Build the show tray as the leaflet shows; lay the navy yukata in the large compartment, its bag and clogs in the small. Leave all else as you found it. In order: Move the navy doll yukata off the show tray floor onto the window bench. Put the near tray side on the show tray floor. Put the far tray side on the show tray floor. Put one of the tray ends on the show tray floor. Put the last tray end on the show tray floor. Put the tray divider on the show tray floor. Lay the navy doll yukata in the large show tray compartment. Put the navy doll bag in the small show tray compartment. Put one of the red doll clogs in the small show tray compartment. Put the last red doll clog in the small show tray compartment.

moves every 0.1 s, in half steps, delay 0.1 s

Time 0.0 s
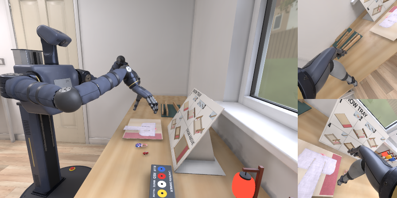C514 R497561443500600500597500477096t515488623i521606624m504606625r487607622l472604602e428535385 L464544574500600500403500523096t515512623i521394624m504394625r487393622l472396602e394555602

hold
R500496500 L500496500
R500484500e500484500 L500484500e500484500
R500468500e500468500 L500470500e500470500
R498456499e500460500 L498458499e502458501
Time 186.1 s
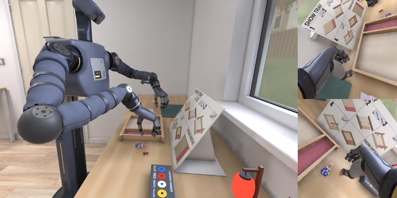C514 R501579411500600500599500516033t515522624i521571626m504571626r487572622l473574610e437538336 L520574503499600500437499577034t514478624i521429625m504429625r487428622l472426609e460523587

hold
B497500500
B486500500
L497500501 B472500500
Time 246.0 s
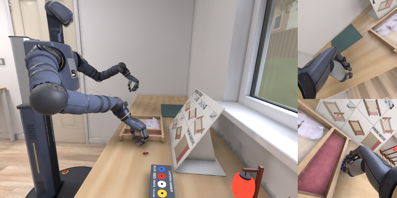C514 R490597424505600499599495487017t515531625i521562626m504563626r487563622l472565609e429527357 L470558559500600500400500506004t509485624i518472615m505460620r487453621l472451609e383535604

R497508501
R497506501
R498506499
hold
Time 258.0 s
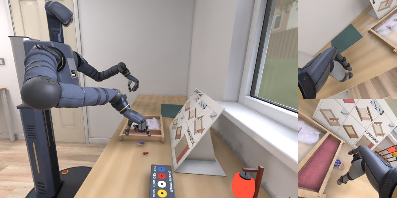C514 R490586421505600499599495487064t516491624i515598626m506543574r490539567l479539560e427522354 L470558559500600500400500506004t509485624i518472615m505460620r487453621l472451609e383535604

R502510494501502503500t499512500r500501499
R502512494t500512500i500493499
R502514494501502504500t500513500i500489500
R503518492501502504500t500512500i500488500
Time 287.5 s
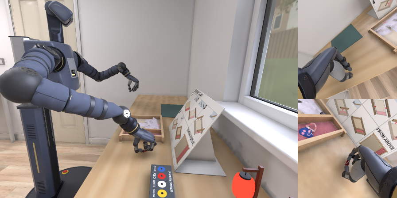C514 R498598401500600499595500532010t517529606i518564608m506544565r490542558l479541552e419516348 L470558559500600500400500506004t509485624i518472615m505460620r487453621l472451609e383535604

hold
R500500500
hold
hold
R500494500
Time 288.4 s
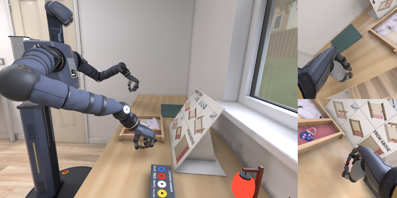C514 R498594402500600500595500532010t517529606i518564608m506544565r490542557l479541552e418514347 L470558559500600500400500506004t509485624i518472615m505460620r487453621l472451609e383535604

R504474529500508500500
R507484541500510500500
R507494545500510500500
R509498546500510500500
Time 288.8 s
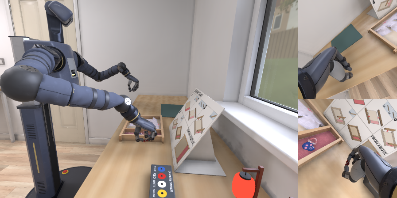C514 R499589408500600500596500527010t517529607i518564608m506544565r490542557l479541552e420515348 L470558559500600500400500506004t509485624i518472615m505460620r487453621l472451609e383535604

R510500544500512500500
R512498545500512500500
R509498546500510500500
R509498546500510500500
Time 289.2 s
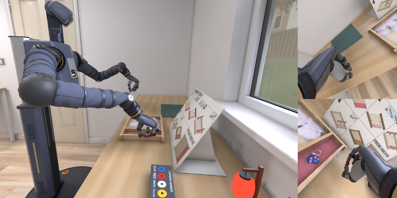C514 R502589418500600500598500518010t517529607i518564608m506544565r490542557l479541552e426520353 L470558559500600500400500506004t509485624i518472615m505460620r487453621l472451609e383535604

R509500546500510500500
R509502546498510499500e533518531
R509502546498512499500
R508500548500512500500
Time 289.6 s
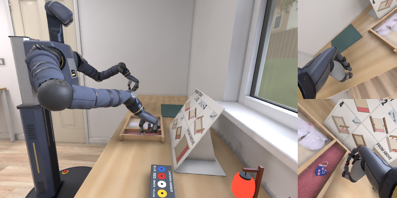C514 R504589428500600499599500510010t517529607i518564608m506544565r490542557l479541552e433525359 L470558559500600500400500506004t509485624i518472615m505460620r487453621l472451609e383535604

R506502547500510500500
R506500547500510500500
R506500547500510500500
R507498541500510500500
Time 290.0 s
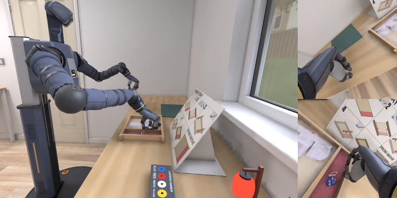C514 R505589439500600500600500502010t517529607i518564608m506544565r490542557l479541552e440529367 L470558559500600500400500506004t509485624i518472615m505460620r487453621l472451609e383535604

R506500532500508500500
R503504520
R501510509500502500500
hold
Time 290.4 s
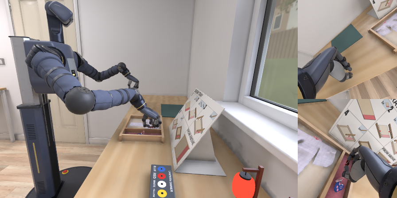C514 R506590445500600500600500497010t517529607i518564608m506544565r490542557l479541552e444532374 L470558559500600500400500506004t509485624i518472615m505460620r487453621l472451609e383535604

hold
hold
R498502499
R496506499
R496510501
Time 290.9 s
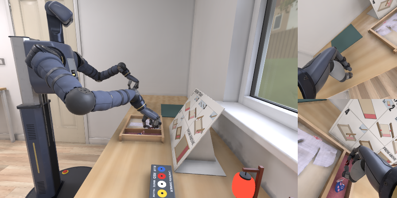C514 R506591445500600500600500497010t517529607i518564608m506544565r490542557l479541552e444533374 L470558559500600500400500506004t509485624i518472615m505460620r487453621l472451609e383535604

R496512499
R498512499
R500510500
R500510500e501498503
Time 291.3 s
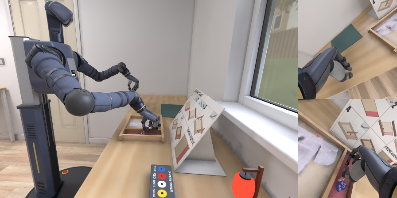C514 R506593445499600500600501497010t517529607i518564608m506544565r490542557l479541552e443534374 L470558559500600500400500506004t509485624i518472615m505460620r487453621l472451609e383535604

R500510500
R500510500
R499512502
R500512500t500503498i500495498
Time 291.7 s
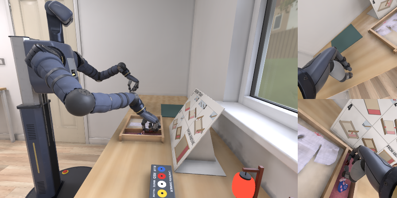C514 R506596445499600500600501497010t517529607i518564608m506544565r490542557l479541552e443534375 L470558559500600500400500506004t509485624i518472615m505460620r487453621l472451609e383535604

R500512500
R500510500
R500508500
R500508500
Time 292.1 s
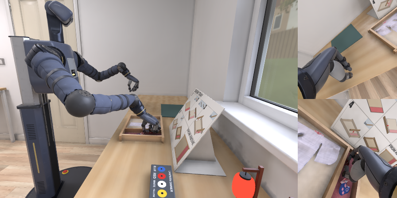C514 R506598445499600500600501497010t517529606i518563607m506544565r490542557l479541552e443535375 L470558559500600500400500506004t509485624i518472615m505460620r487453621l472451609e383535604

R498508499
R498506499
R500504500
R502504501
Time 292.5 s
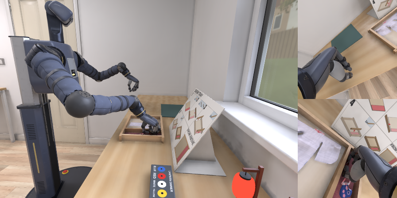C514 R506600445500600500600500497010t517529606i518563607m506544565r490542557l479541552e442536375 L470558559500600500400500506004t509485624i518472615m505460620r487453621l472451609e383535604

R500500500
hold
hold
hold
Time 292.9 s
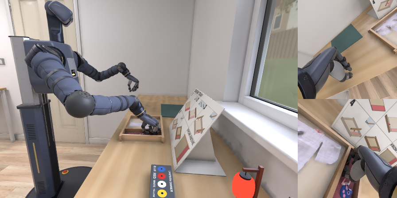C514 R506600445499600500600501497010t517529606i518563607m506544565r490542557l479541552e442536375 L470558559500600500400500506004t509485624i518472615m505460620r487453621l472451609e383535604

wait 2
Ri501495499
Rt500502499i501497499m500500501r500500501l500500501
Rt500498500i500502500m500499505r500499504l501499504
Rt499494500i499506500m500500506l500499503
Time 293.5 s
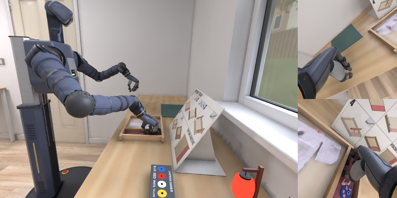C514 R506600445500600500600500497010t518529606i518564608m506544565r490542558l478541552e442536375 L470558559500600500400500506004t509485624i518472615m505460620r487453621l472451609e383535604

Rt499494500i499507500m500500506r500499506l500499505
Rm500500505r500499505l500499504
Rr500499503l501499503
Rr500500502
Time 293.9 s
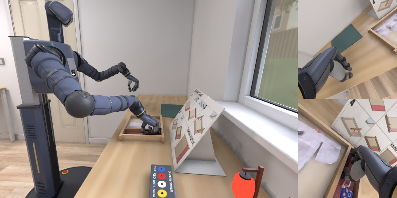C514 R506600445499600500600500497019t517523606i517570608m506544572r490540564l478539558e442536375 L470558559500600500400500506004t509485624i518472615m505460620r487453621l472451609e383535604

Rl500500501
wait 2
R500498500
R500494500
R500490500
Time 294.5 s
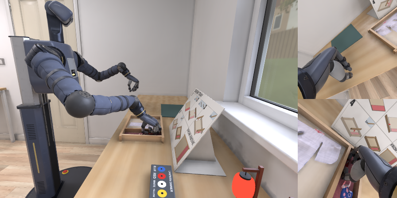C514 R506599445499600500600501497019t517523606i517571608m506544574r490540566l479539560e442536375 L470558559500600500400500506004t509485624i518472615m505460620r487453621l472451609e383535604

R500488500
R500482500
R500474500
R500470500
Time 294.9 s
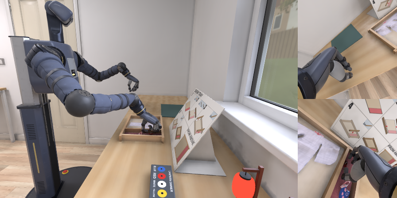C514 R506596445500600500600500497019t517523606i517571608m506544574r490540566l479539560e443535375 L470558559500600500400500506004t509485624i518472615m505460620r487453621l472451609e383535604

R501470498
R501470498
R500468500
R500472500
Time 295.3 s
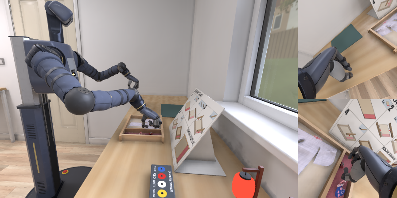C514 R506589445500600500600500497019t517523606i517571608m506544574r490540566l479539560e443533374 L470558559500600500400500506004t509485624i518472615m505460620r487453621l472451609e383535604

R498478499
R500486500
hold
hold
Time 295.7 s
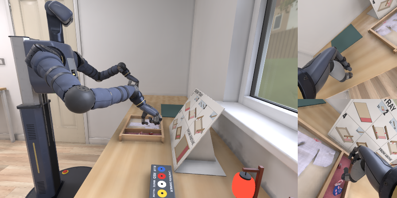C514 R506585445500600500600500497019t517523606i517571608m506544574r490540566l479539560e444531373 L470558559500600500400500506004t509485624i518472615m505460620r487453621l472451609e383535604

R495500492 L494500506500498500500t502494500i501496502m500494502r500495501l500498500
R488498481500498500500 L483500513500496500500t506489500i502471510m499474505r500480501l499479501
R480496467500494500500 L469500521500492500500t506499500i502452511m498470505r498471500l500475501
R471494456500492500500 L458500527500490500500t504511501i501451507m500464503r500470500l500472500
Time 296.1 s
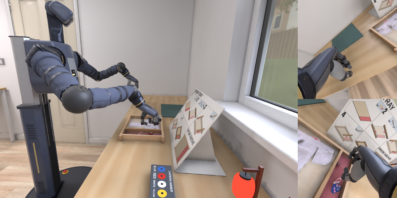C514 R504585442500600500600500498019t517523606i517571608m506544574r490540566l479539560e442531371 L468558561500600500400500503014t513478624i520455622m504445624r487441622l471439611e380534605

R465494445500490500500 L447500536500488500500t501521501i501466502m501469501r501473500l499475498
R463494438500490500500e452464440 L438502541500486500500t500525500i500471499m501470500r502478501l500478496
R461494433500490500500 L438502543500484500500t500520499i500477498m500476500r501476499l501484495
R461494433500490500500 L440502542500484500500t500514498l502489495
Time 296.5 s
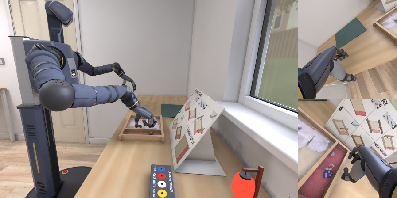C514 R497584429500600499600500505019t517523606i517571608m506544574r490540566l479539560e433525360 L456558569500600500400500493084t515503625i521404626m504404626r488406623l471407608e366523610

R463494438500490500500 L445500535500488500500l501492496e449314511
R467496443502490501500 L449500530499490502500l500494497
R467498443502490501500 L447500536499486502500
R462494440500490500500 L442502543500486500500
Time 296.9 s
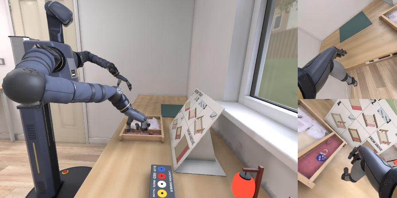C514 R489583416500600500599500513019t517523606i517571608m506544574r490540566l479539560e421516349 L444558577500600500401500484096t515512623i521394624m504394626r488393622l472397603e354487613

R458492434499490502500 L436502547500484500500
R459492432499490502500 L434502546500484500500
R461492431500488500500 L435502545500486500500
R461492433500488500500 L435504545499486502500
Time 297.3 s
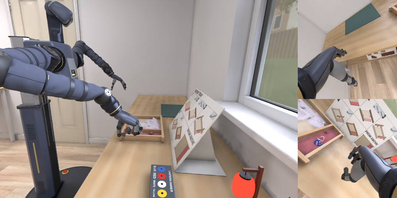C514 R480581401500600499598500521019t517523606i517571608m506544574r490540566l479539560e407505341 L430559587501600500404501472096t515512623i521394624m504394626r488393622l472396603e346466605

R459490432500490500500 L437504545501484503500
R459492432500490500500 L439504544502484501500
R458494434500488500500 L439504544500486500500
R459498432501488503500 L438504543499486502500
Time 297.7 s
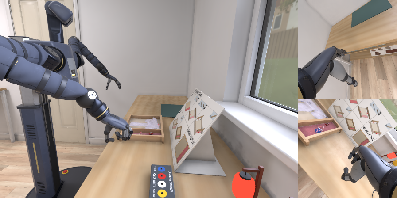C514 R471579386500600499596500529019t517523606i517571608m506544574r490540566l479539560e393491339 L416560596501600500408501461096t515512623i521394624m504394626r488393622l472396603e335459597

R462498435501490503500e468448507 L441502538499486502500
R468496446500492500500 L450500533500488500500
R474494459500494500500 L463500527502490501500
R483496470500494500500 L474502520502492501500
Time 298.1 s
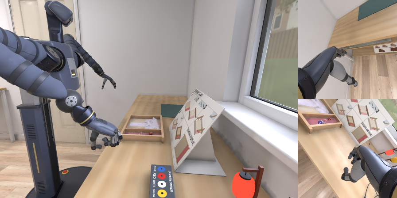C514 R463578374500600500593500536019t517523606i517571608m506544574r490540566l479539560e386479340 L404560604501600500412500453096t515512623i521394624m504394626r488393622l472396603e327455591

R493498485 L485504512
L496502505
R501500498
hold
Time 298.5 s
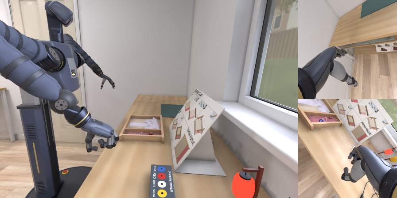C514 R461578371500600500593500538019t517523606i517571608m506544574r490540566l479539560e387473342 L402560607500600500413500450096t515512623i521394624m504394626r488393622l472396603e324455589

hold
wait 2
L501500498
hold
hold
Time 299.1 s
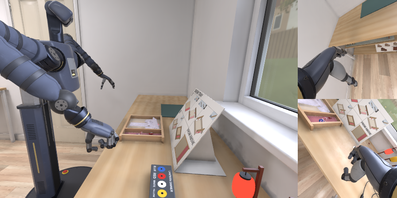C514 R461578370500600500593500538019t517523606i517571608m506544574r490540566l479539560e387473342 L402560606500600500413500450096t515512623i521394624m504394626r488393622l472396603e325455589

hold
B500500498
B500500490
B500500480
R499500497 L503500499 B500500469
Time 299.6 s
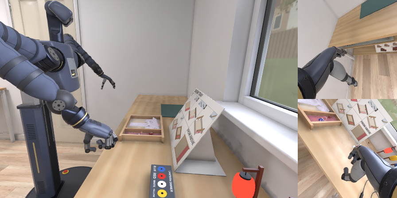C514 R459578369500600500593500536019t517523606i517571608m506544574r490540566l479539560e386473342 L404560606500600500412500452096t515512623i521394624m504394626r488393622l472396603e326455589

B500500459
R499500497 B500500450
R498500499 B500500443
B500500436
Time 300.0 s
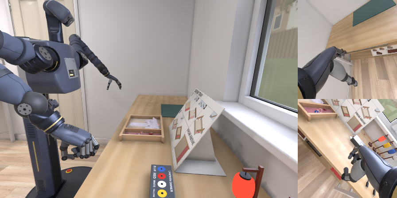C514 R444578356500600500597500524019t517523606i517571608m506544574r490540566l479539560e370473339 L422561598500600500407500464096t515512623i521394624m504394626r488393622l472396603e340455592

R498500499500502500500 B500500430
L501500498 B500500426
B500500423
B500500421
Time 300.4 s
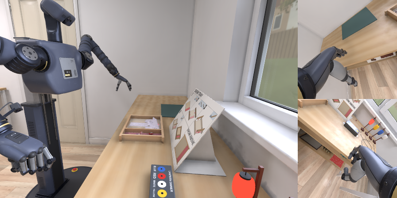C514 R417578340500600500600500501019t517523606i517571608m506544574r490540566l479539560e342473340 L447561581500600500401500485096t515512623i521394624m504394626r488393622l472396603e365455594

B500500421
B500500423
B500500426
B500500430
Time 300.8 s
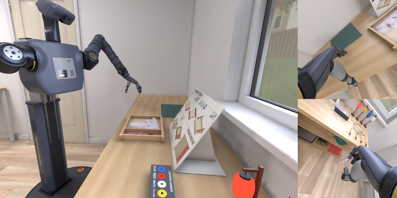C514 R383578330500600500597500478019t517523606i517571608m506544574r490540566l479539560e311473347 L470561557500600500400500509096t515512623i521394624m504394626r488393622l472396603e394455588

B500500435
B500500442
B500500450
R502498501 B500500459
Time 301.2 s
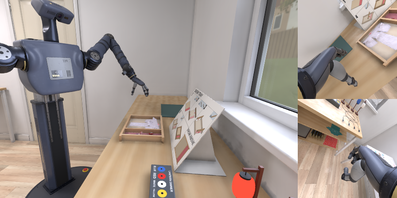C514 R356578327500600500591500459019t517523606i517571608m506544574r490540566l479539560e286473359 L484561534500600500404500528096t515512623i521394624m504394626r488393622l472396603e416455579

L501500503 B500500469
R502500501 B500500479
L499500502 B500500490
R503500499500498500500 L499500504 B504500497
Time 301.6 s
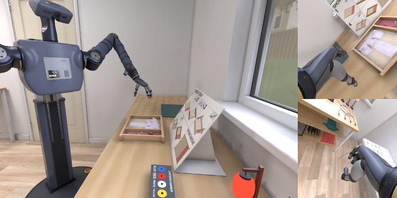C514 R344578328500600500588500452019t517523606i517571608m506544574r490540566l479539560e275473367 L489561523500600500407500536096t515512623i521394624m504394626r488393622l472396603e427455572

L499500502 B515500501
B529500501
B541500501
B551500500
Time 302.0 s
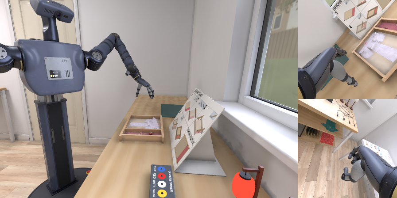C514 R350578323500600499588499452019t517523606i517571608m506544574r490540566l479539560e280473363 L495560518501600500407501536096t515512623i521394624m504394626r488393622l472396603e431455568

B557500501
R500500500 B559500501
B557500501
B552500500
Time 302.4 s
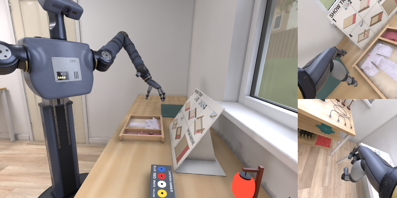C514 R369578306500600500588500453019t517523606i517571608m506544574r490540566l479539560e298473347 L514561501500600500407500536096t515512623i521394624m504394626r488393622l472396603e449455552

B543500500
B530500500
B516500500
B505500502
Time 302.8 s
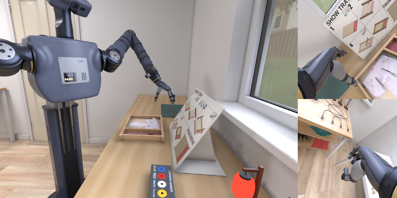C514 R383578295499600500588501453019t517523606i517571608m506544574r490540566l479539560e312473335 L527561490500600501407500536096t515512623i521394624m504394626r488393622l472396603e464455540

B500500509
B499500518
B500500528
L502500501 B500500536
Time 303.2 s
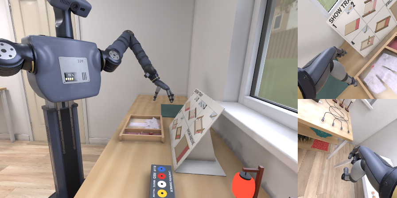C514 R387578295500600500590500456019t517523606i517571608m506544574r490540566l479539560e316473332 L525560495501600500405500532096t515512623i521394624m504394626r488393622l472396603e462455541

R504500499 B500500545
B500500552
L497500501500498500500 B500500559
B500500565
